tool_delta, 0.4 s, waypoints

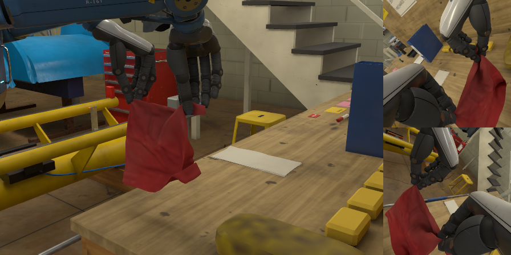R -10 194 872, 8 100 3, 6 -4 100, 0, tips 20 55 178, 31 72 179, 6 71 179, -18 70 173, -39 73 155. L -143 199 983, 2 100 1, -96 2 -28, 0, tips 19 -54 178, 30 -71 178, 6 -71 179, -18 -70 173, -39 -73 155. Camera 1345, 0 28 96, 100 1 0

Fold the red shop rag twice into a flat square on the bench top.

R495495510501500509500t503518495i499492497m500494497r500500500l500500500 L506497510501500505501t505468488i498516494m501508496r500500500l500499500
